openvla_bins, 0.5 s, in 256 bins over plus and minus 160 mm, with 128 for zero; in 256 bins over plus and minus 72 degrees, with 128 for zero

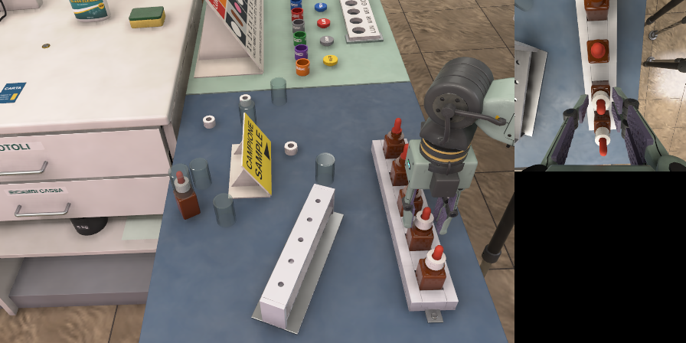R 271 74 767, 8 70 71, 100 -1 -10, 38. Base. Camera 715, -8 -70 -71

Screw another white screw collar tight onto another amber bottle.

128 128 128 120 60 58 82 128 128 128
